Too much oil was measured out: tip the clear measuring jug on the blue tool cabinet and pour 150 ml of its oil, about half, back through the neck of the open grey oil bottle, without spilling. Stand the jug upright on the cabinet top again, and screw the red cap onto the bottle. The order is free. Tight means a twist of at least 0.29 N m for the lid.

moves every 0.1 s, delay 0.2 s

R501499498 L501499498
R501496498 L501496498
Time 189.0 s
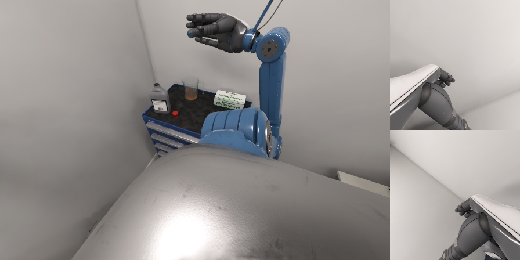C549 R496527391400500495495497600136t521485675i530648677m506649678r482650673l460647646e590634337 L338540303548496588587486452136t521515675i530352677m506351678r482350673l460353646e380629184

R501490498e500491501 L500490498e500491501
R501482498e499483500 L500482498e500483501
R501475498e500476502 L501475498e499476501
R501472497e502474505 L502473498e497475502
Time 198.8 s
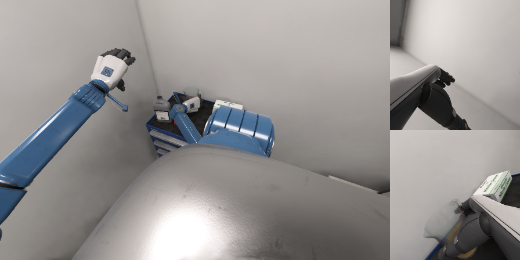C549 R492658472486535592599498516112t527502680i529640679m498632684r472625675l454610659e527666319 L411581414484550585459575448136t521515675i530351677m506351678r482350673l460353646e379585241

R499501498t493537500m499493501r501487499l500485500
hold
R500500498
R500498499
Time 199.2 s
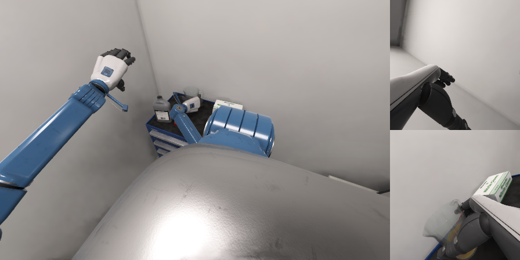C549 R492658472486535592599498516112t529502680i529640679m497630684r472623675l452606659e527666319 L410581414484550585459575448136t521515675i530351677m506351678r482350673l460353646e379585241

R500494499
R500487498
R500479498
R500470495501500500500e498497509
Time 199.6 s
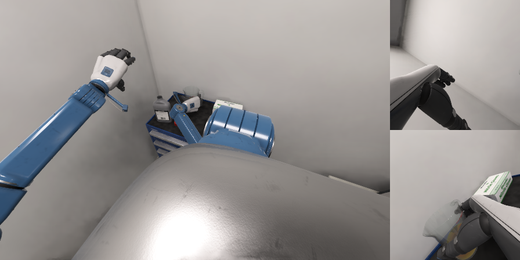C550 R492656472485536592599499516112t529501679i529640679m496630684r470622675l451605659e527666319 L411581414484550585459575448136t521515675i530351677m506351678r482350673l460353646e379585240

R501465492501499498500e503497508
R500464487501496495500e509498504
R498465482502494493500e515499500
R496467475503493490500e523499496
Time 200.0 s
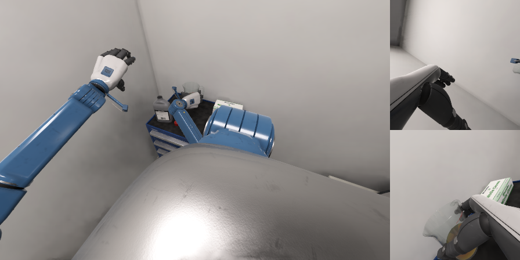C550 R492644469484536592598496518112t529501679i529640679m496630684r470622675l451605659e529665320 L411581414484550585459575448136t521515675i530351677m506351678r482350673l460353646e379585240

R495468471504491487500
R495468468504490486500
R494469467504490486500
R494470468505490486500e536494496
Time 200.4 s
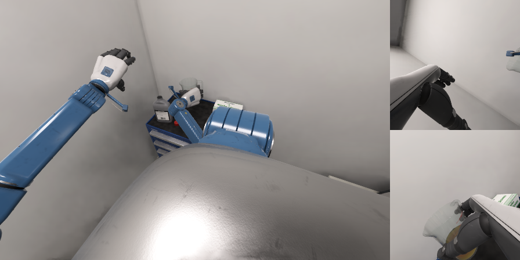C550 R489631458480536591593478529112t529501679i529640679m496630684r470622675l451605659e540665317 L411581414484550585459575448136t521515675i530351677m506351678r482350673l460353646e379585240

R493472470505490485500e537492500
R492474474505492485500e531491502
R490478477505493485500e523491504
R488482483505495486500e516492507
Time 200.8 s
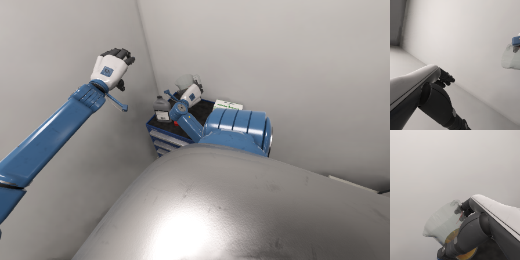C549 R485620446476536590582458539112t529501679i529640679m496629684r470622675l451605659e553662315 L410581414484550585459575448136t521515675i530351677m506351678r482350673l460353646e379585240

R487486487505497486500e510494510
R487488491506499486500e506495512
R487491493506499487500
R489493495505499489500
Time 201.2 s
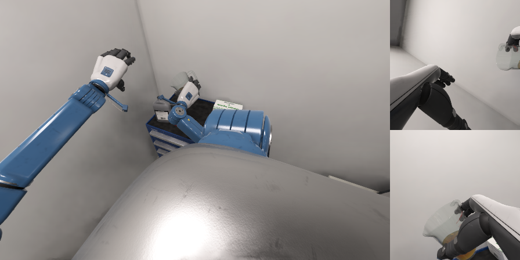C549 R480615441480535592570439538112t529501679i529640679m496629684r470622675l451605659e558660318 L410581414484550585459575448136t521515675i530351677m506351678r482350673l460353646e379585240

R492493495504499492500
R495494495503499494500
R497496496502499496500
hold
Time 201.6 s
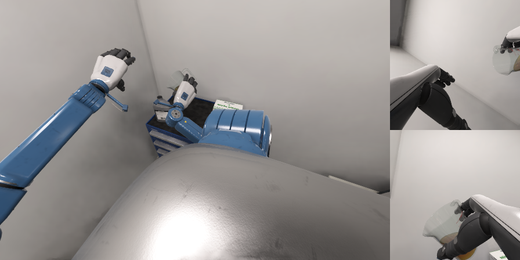C550 R477613439484532593561429535112t529501679i529640679m496629684r470621675l451605659e560659320 L411581414484550585459575448136t521515675i530351677m506351678r482350673l460353646e379585240

hold
hold
R498497497501500499500
R496496496501500497500
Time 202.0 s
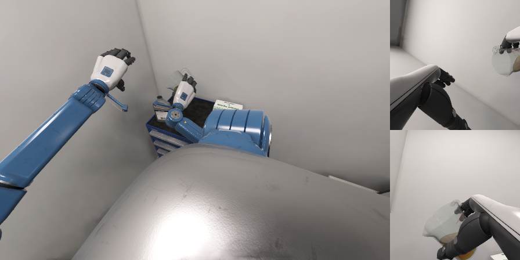C549 R476613439484532593560428535112t529501679i529640679m496629684r470621675l451605659e560658321 L410581414484550585459575448136t521515675i530351677m506351678r482350673l460353646e379585240

R491496494502499494500
R488496493503499493500e501496510
R486496492503498492500e501496511
R486496492503498491500e500497510
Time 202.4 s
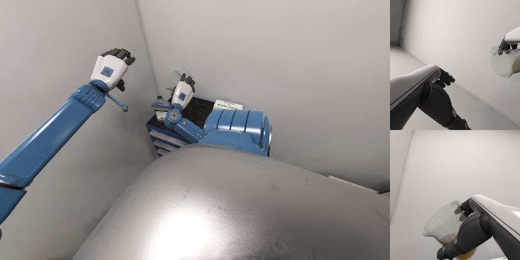C549 R473612438485531594554423534112t529501679i529640679m496629684r470621675l451605659e560658322 L410581414484550585459575448136t521515675i530351677m506351678r482350673l460353646e379585240

R487497492503498491500e500497509
R489497493503499492500e500497509
R491498494503499493500e500497508
R493498495503499494500e500497507
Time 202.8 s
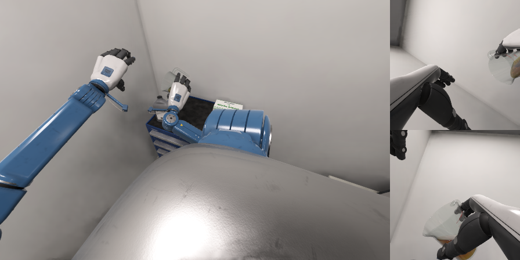C549 R467612435488529595543415531112t529501679i529640679m496629684r470621675l451605659e561657325 L411581414484550585459575448136t521515675i530351677m506351678r482350673l460353646e379585240

R494499495503499495500e501497506
R496499496502499495500
R498499497501500496500
R500497498501500496500
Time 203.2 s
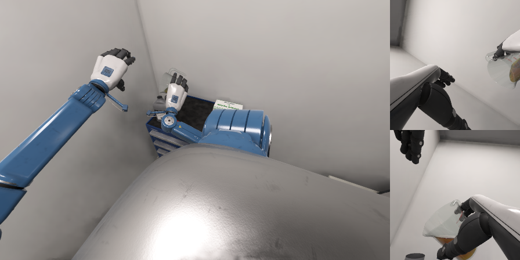C550 R464612434489526596536411528112t529501679i529640679m496629684r470621675l451605659e562656327 L411581414484550585459575448136t521515675i530351677m506351678r482350673l460353646e379585240

R500496498502499497500
R500496498502499497500
R500496498501500497500
R500497498501500497500
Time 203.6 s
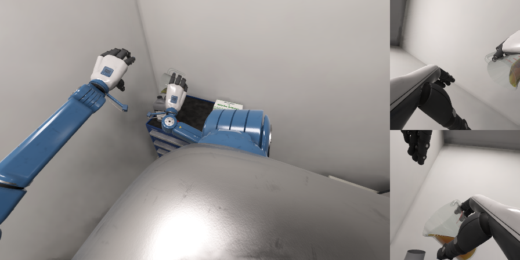C550 R464611434490525596532409527112t529501679i529640679m496629684r470621675l451605659e563655328 L411581414484550585459575448136t521515675i530351677m506351678r482350673l460353646e379585240

R500497498501500498500
R501497498502500498500
R501496498502500498500
R500497498501500498500
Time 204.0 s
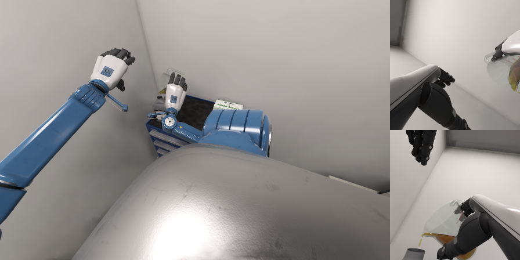C550 R464611434491524597529408525112t529501679i529640679m496629684r470621675l451605659e564654329 L410581414484550585459575448136t521515675i530351677m506351678r482350673l460353646e379585240

R500497498500500498500
hold
R501496497501500499500
R501497497501500499500
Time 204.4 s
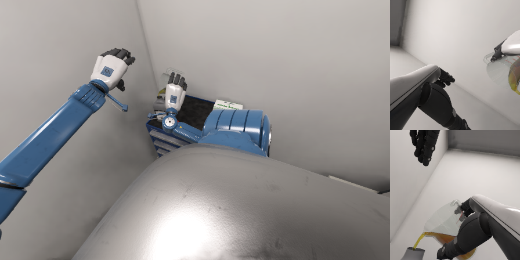C550 R464611434492524597526407525112t529501679i529640679m496629684r470621675l451605659e564654329 L410581414484550585459575448136t521515675i530351677m506351678r482350673l460353646e379585240

R501497498501500499500
R500497498
R500497498501500499500
hold
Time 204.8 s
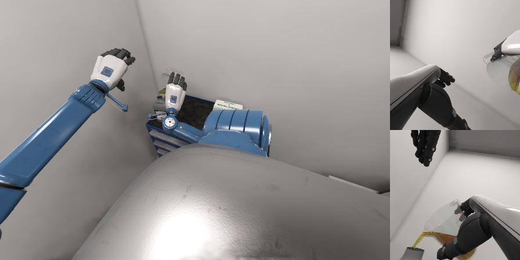C549 R464610434492523597525406524112t529501679i529640679m496629684r470621675l451605659e565653329 L410581414484550585459575448136t521515675i530351677m506351678r482350673l460353646e379585240

R501497498
R501497498500500499500
hold
R500497498501500499500
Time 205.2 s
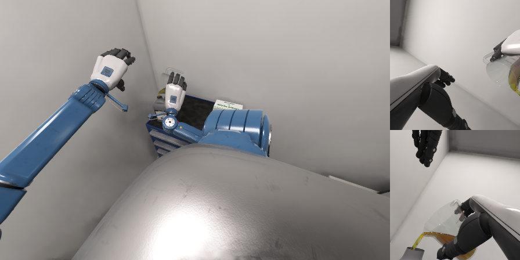C550 R464610434493523597524406524112t529501679i529640679m496629684r470621675l451605659e565653329 L410581414484550585459575448136t521515675i530351677m506351678r482350673l460353646e379585240

R500497498501500499500
hold
R501497498500500499500
R501497497501500499500
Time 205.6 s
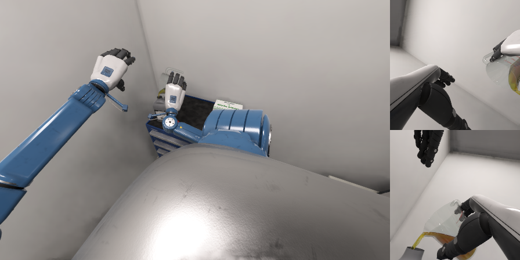C550 R464610434493522597523406523112t529501679i529640679m496629684r470621675l451605659e565653330 L410581414484550585459575448136t521515675i530351677m506351678r482350673l460353646e379585240

R500497497501500499500
hold
hold
R501497498501500499500
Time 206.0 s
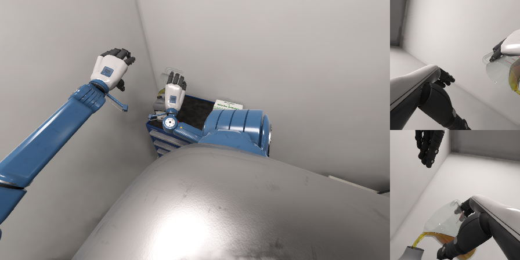C549 R463610434493522597522405523112t529501679i529640679m496629684r470621675l451605659e565653330 L410581414484550585459575448136t521515675i530351677m506351678r482350673l460353646e379585240

hold
R501497498500500499500
R500497498500500499500
hold
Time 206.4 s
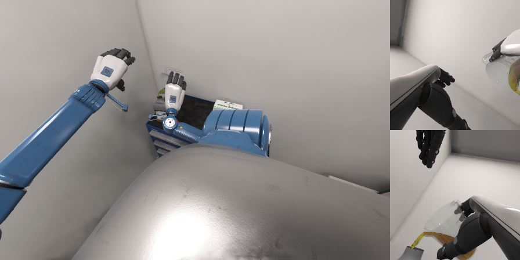C550 R463610434493522597521405523112t529501679i529640679m496629684r470621675l451605659e566653330 L410581414484550585459575448136t521515675i530351677m506351678r482350673l460353646e379585240

R500497498501500499500
hold
hold
hold
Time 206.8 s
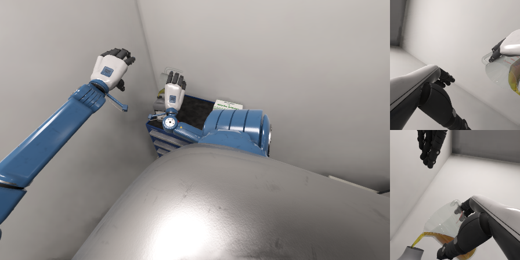C549 R463609434494521598520404522112t529501679i529640679m496629684r470621675l451605659e566652330 L410581414484550585459575448136t521515675i530351677m506351678r482350673l460353646e379585240

hold
hold
R500498498501500499500
R500497498
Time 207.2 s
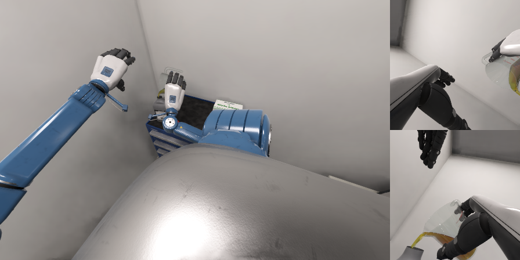C549 R463609434494521598520404522112t529501679i529640679m496629684r470621675l451605659e566652330 L410581414484550585459575448136t521515675i530351677m506351678r482350673l460353646e379585240

Re501497506
R501497498500500499500
R501497498
R500497498501500499500
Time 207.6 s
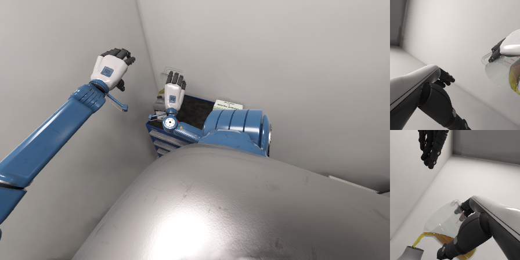C549 R463609434494521598519404522112t529501679i529640679m496629684r470621675l451605659e566651331 L410581414484550585459575448136t521515675i530351677m506351678r482350673l460353646e379585240

R500497498501500499500
hold
R500497498500500499500
hold
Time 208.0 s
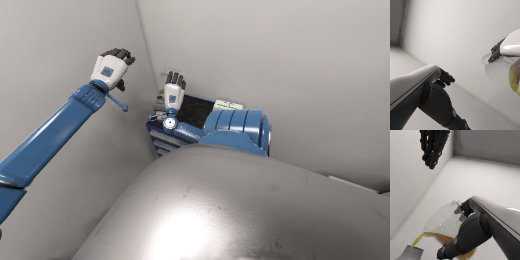C549 R463609434494520598517404521112t529501679i529640679m496629684r470621675l451605659e567651332 L410581414484550585459575448136t521515675i530351677m506351678r482350673l460353646e379585240

R501497498501500499500
R501497498
R501497498501500499500
R500497498
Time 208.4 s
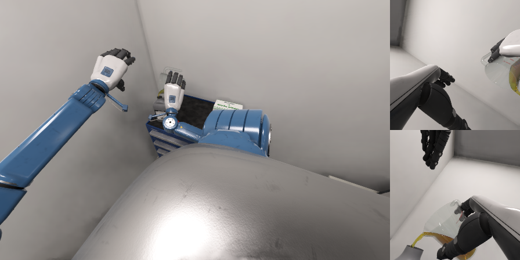C549 R463609434494520598516404521112t530501679i529640679m496629684r470621675l451605659e567651332 L410581414484550585459575448136t521515675i530351677m506351678r482350673l460353646e379585240

R500497498500500499500
R500497498500500499500
R501497498501500499500
hold
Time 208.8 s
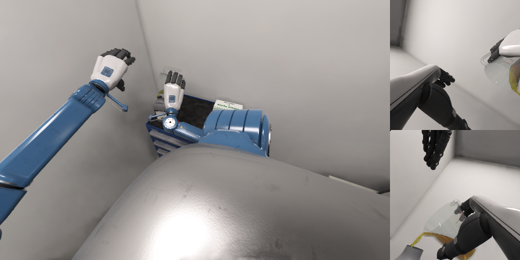C549 R463608434495520598515403521112t530501679i529640679m496629684r470621675l451605659e567651332 L410581414484550585459575448136t521515675i530351677m506351678r482350673l460353646e379585240

R500498498501500499500
hold
R500497498
R501497498500500499500
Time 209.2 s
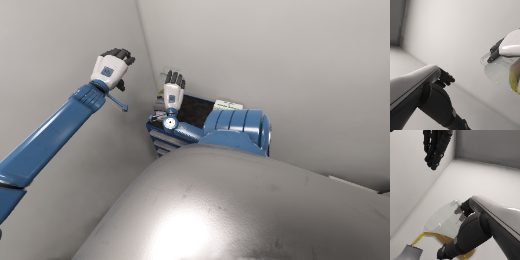C549 R463608434495519598514403520112t530501679i529640679m496629684r470621675l451605659e567651333 L410581414484550585459575448136t521515675i530351677m506351678r482350673l460353646e379585240

hold
hold
R500497498501500499500
hold
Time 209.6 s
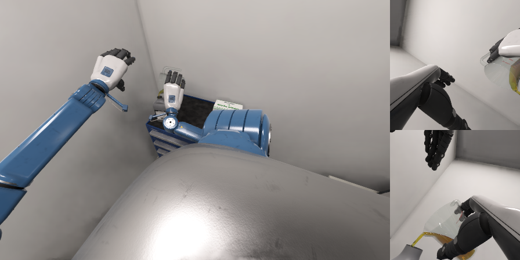C549 R463608434495519598513403520112t530501679i529640679m496629684r470621675l451605659e567650333 L410581414484550585459575448136t521515675i530351677m506351678r482350673l460353646e379585240

hold
R501498498500500499500
hold
hold
